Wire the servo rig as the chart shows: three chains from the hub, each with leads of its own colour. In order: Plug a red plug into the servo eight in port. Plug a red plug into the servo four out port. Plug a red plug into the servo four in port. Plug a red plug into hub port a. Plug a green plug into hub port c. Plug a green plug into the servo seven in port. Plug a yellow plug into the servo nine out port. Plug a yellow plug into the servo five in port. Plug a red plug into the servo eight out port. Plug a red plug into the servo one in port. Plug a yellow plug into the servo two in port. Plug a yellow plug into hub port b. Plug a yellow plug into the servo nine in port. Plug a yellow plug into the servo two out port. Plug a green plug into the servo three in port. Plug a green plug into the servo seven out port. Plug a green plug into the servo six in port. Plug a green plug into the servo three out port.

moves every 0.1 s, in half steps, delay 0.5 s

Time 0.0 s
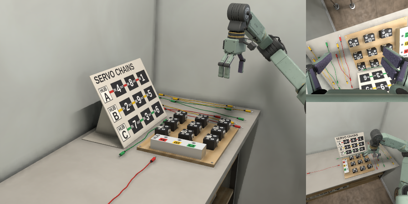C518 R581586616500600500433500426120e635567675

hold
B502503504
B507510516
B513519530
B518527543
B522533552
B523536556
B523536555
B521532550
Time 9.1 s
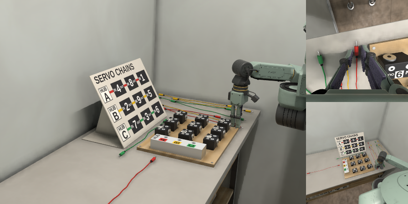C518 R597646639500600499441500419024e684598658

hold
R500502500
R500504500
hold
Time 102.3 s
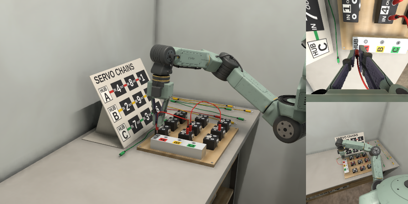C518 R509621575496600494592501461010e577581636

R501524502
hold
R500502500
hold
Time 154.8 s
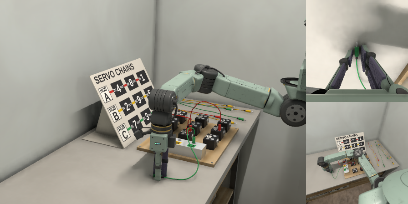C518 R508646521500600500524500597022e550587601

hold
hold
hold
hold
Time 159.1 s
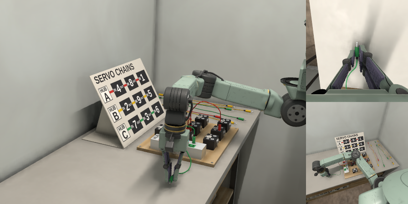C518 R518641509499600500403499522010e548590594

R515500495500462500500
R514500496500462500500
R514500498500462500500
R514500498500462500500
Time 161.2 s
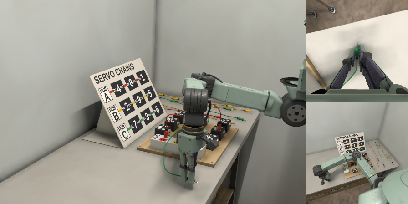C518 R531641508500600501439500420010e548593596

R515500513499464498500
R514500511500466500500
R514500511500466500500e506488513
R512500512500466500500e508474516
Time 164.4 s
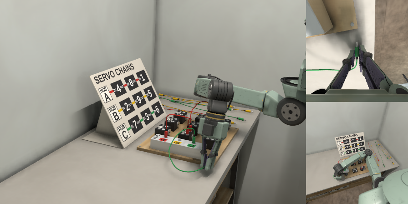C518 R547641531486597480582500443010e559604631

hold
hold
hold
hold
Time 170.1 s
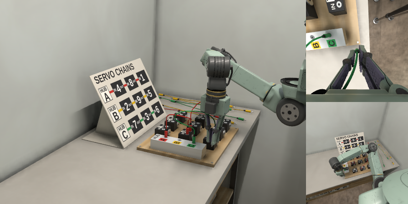C518 R553622545503600503583500444010e568573631

R505502559508506494500
R501506555
R499510542
R501514522
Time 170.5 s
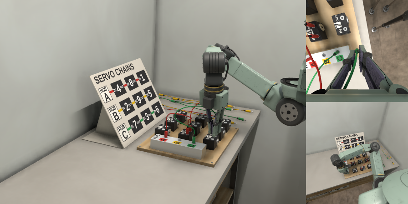C518 R556620556512598514577500436010e572571635

R502522508e505504506
R501528502
R500520500
hold
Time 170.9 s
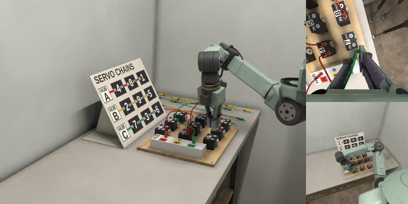C518 R557620569517597519573501432010e577572642

hold
hold
R497502499
R497506499
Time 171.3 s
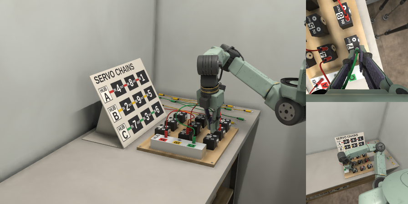C518 R557625572517597520573501432010e579574644

R497508499
R500508500
R500508500
R500508500
R500508500
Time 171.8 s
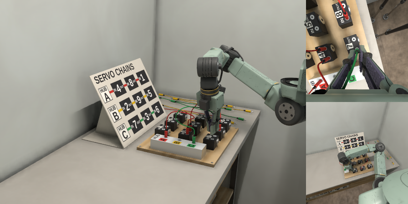C518 R557626572516597519573501432010e579575645

R500506500
R500504500
hold
hold
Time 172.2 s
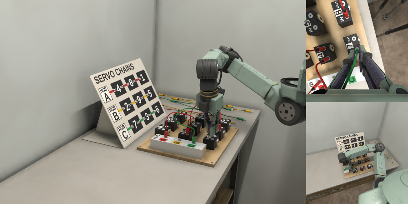C518 R557628572516597519573501432010e578576645

hold
R500504500
R500510500
R500512500
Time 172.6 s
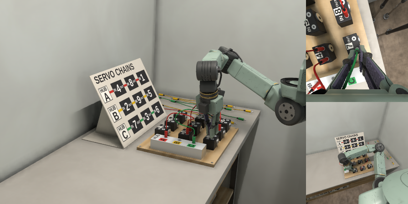C518 R557629572517597519573501432010e578576645

R498512501
R498512501
R498512501
hold
hold
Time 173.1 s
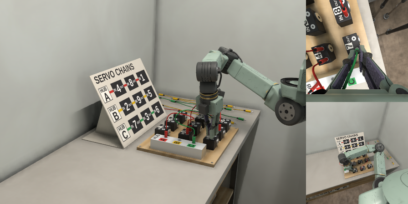C518 R557630572517597519573501432010e578577645

hold
R499510503
R499512503
R499512503
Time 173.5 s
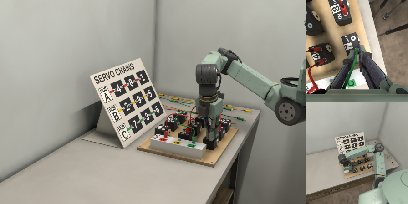C518 R557632572517597519573501432010e577578645

hold
hold
hold
R499500503
R501496502
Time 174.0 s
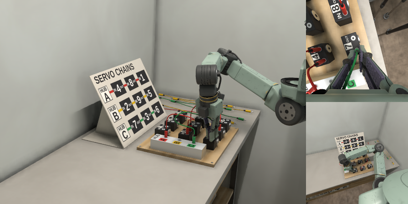C518 R557633572517597519573501432010e577578645

hold
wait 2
R498498501502500499514
R498498501502500499507
hold
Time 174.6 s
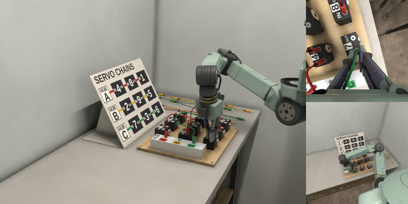C518 R557633572517597519573501432010e577578645

hold
hold
hold
R503490501
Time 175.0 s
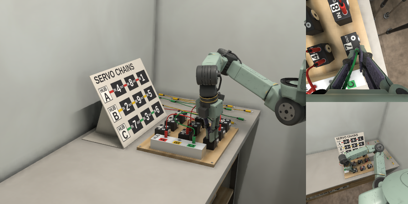C518 R557633572516597519573501432012e577578645

R503482503
R502486504
hold
hold
hold
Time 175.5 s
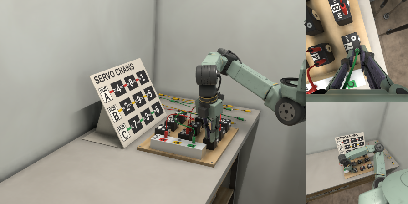C518 R557632572517597520573501432017e577578645

R500500500500500500483
hold
hold
hold
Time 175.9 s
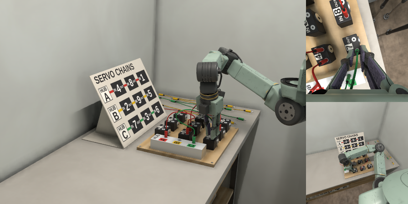C518 R557630573517597520573501432017e578577645

hold
hold
hold
hold
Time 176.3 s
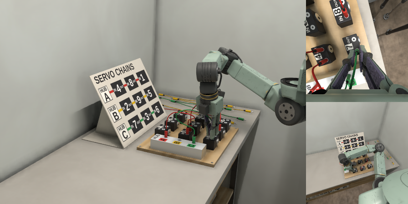C518 R557630573517597520573501432011e578577645

R500504500
R500508500
R500512500
R500514500
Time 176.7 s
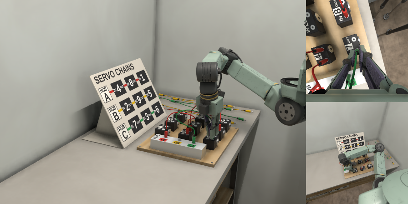C518 R557630573517597520573501432010e578577645

R498514501
hold
hold
R499508503
R499502503498500501514
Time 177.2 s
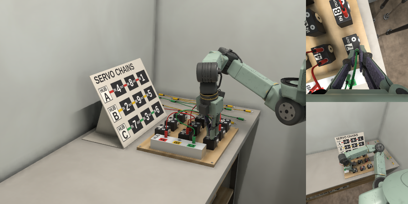C518 R557630573517597520573501432010e578577645

R499500503498500501512
Re504492500
hold
hold
hold
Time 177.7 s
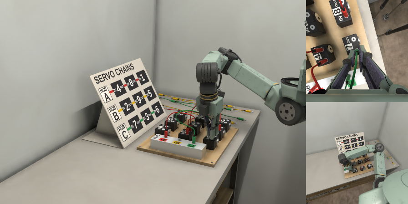C518 R557630572517597520573501432010e578578645

R498484496
R497466495
R498456496
R499452498
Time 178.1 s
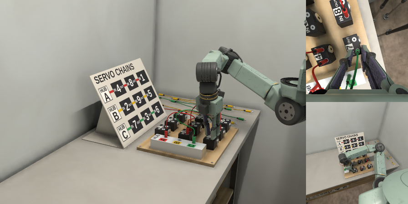C518 R557630573517597519573501432022e578576645

R504444498497504503500
R508436498493510508500
R514436502489516509500e541474517
R519442507488520512500
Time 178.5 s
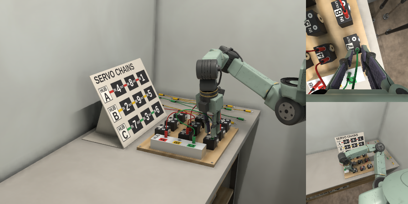C518 R557627572517597519573501432022e578575645

R520462515490526511500
R522484523495532509500
R527496536496536506500
R532496545496534506500
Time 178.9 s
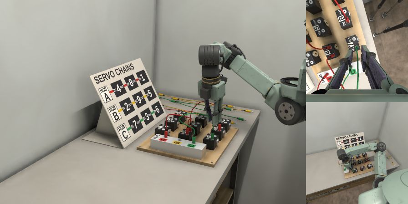C518 R557614572514598516571501429022e581571645

R531496554496530506500e577510544
R530498556496528506500
R530498555496526506500
R527498554498524505500
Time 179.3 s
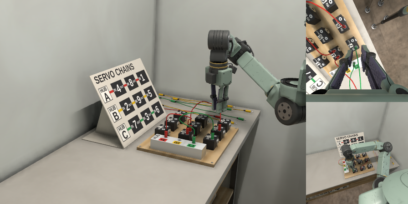C518 R562605575508599507556501417022e592567651

R525500550499520503500e564520525
R522500547499516503500
R513500529499510503500
hold
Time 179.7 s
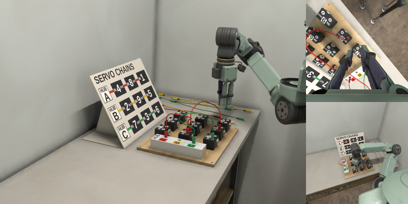C518 R569605586503600502534501406022e609570660

hold
hold
R508500516502508499500
R517502532502516499500e556492503
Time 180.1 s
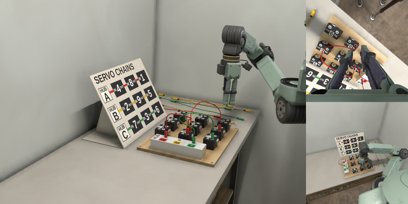C518 R575605598499600500518500402022e625576667

R521502541500520500500e580486501
R523504545500522500500e575496501
R521504550500522500500
R520506553500524500500e574504494
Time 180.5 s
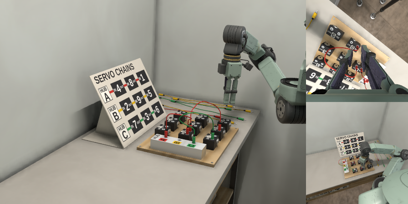C518 R575605599499600500517500401022e626576667

R522506558500528500500e589490483
R524508562500532500500
R525512563500534500500e574506484
R524518566502534499500e583490471
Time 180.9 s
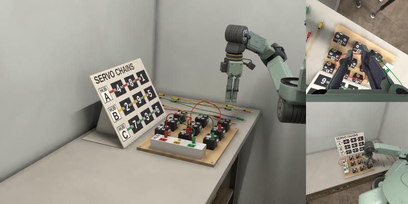C518 R579605607499600500503500400022e639575667

R525520568502532499500e576496469
R523522564500528500500
R518532569500526500500e546522490
R513540571502522499500e549500477
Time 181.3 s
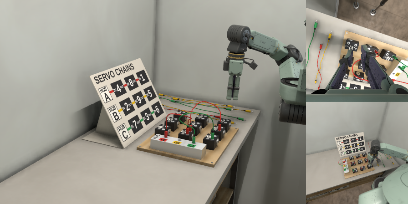C518 R584606619499600500483500402022e655576666

R510548566502518499500e540498477
R507550554502518499500
R505548540501516502500
R505546524501512502500
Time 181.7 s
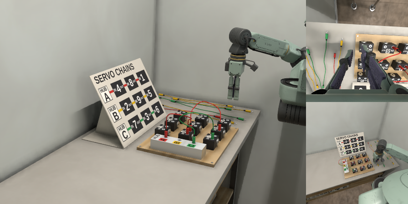C518 R589611634500600500459499409022e671578661

R502544514503510501500
R502542510502506499500
R503542505500504500500e509512500
R502538504500504500500
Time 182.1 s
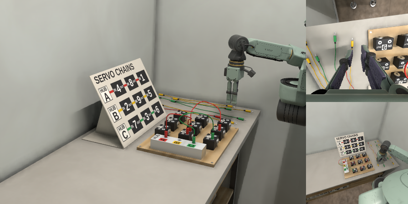C518 R592622649500600499444500417022e680581657

R501522502
R500508500
hold
hold
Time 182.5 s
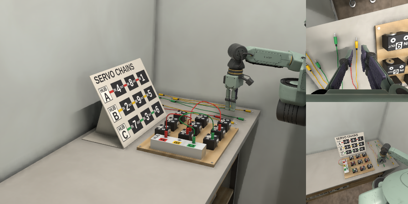C518 R592631652500600500440500420022e681585658

R499506498
R499514498500496500500
R499522498500494500500
R501526497501494502500
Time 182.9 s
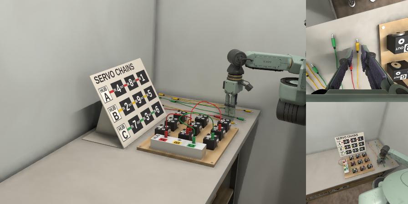C518 R593636652500600500438500421022e682586658

R501526497
R500526500500498500500
R498522501
R500518500
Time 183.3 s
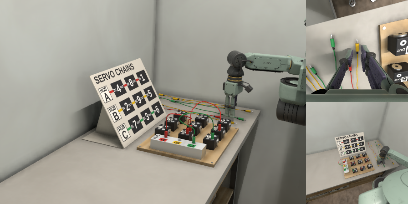C518 R593639652500600500440500420022e682588658

R500508500
hold
hold
R499502503
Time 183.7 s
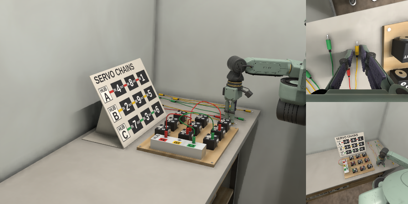C518 R592645652500600500442500419022e683591659

R499502503500500500486
R499502503
hold
hold
hold
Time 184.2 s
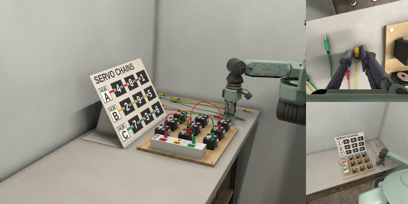C518 R592646652500600500442500419022e683592659

hold
R500500500500500500497
hold
hold
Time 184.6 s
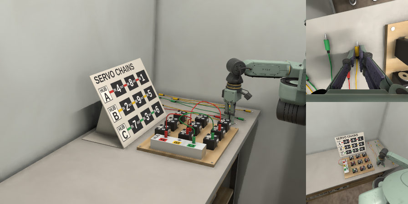C518 R592646652500600500442500419011e682592659

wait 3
R497490497500508500500
R494482496500516500500
R492482497500520500500
R493486499500520500500
R491490500503522501500
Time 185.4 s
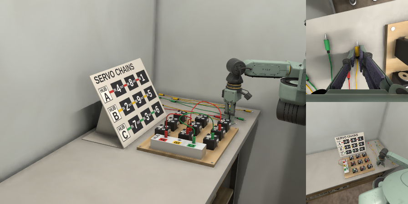C518 R592646652500600500442500419010e682592659

R490494498503522501500
R490494498503524503500
R490494498505526502500
R488496499505528502500
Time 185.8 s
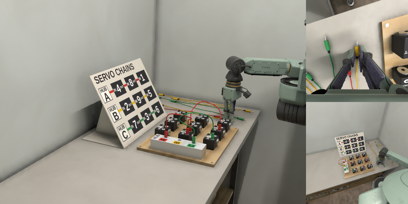C518 R591643652500600500434500425010e681589659

R488498497506530504500
R488498497506534504500e491472495
R488496497506534504500
R486496498506536504500
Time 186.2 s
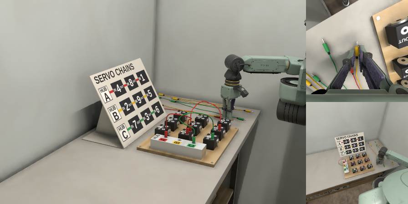C518 R589641651499600503420501439010e679585659

R486498498506536504500e481494507
R485498496506536504500e478510514
R486500498508536503500
R488500499509534500500e471498513
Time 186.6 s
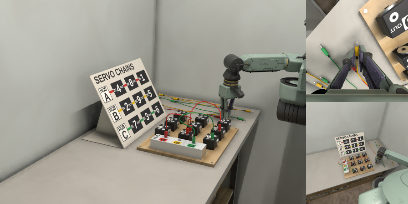C518 R586641651498600508408501460010e677579659

R488500499511534499500e464508519
R488500499511532499500
R489502501510530498500
R491500500510528498500
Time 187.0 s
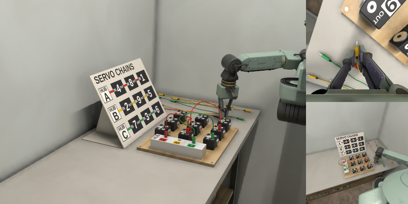C518 R583640650498599513401500487010e672578660

R493502499508526498500e467498511
R493502499508524498500e468518517
R495502498508524498500
R496502495508522498500
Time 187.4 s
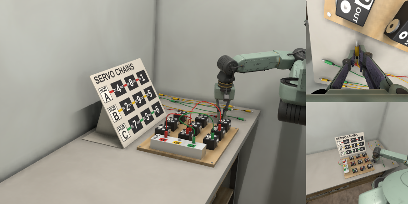C518 R581640650503598521401501512010e664576663

R496504495506518499500
R497512495504510500500
R497520493500504500500
R497514495
